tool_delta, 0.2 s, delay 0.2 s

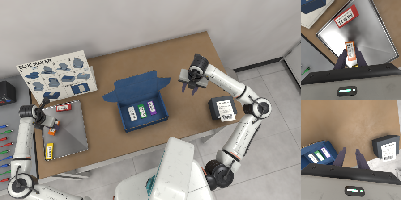R 204 1020 451, 0 100 0, 96 0 -29, 40. L -514 1149 292, 0 100 0, 97 0 -24, 33. Base. Camera 1181, 1 93 37, 100 -1 0

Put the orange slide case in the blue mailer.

R500500500 L506519430500500513492 B500500500
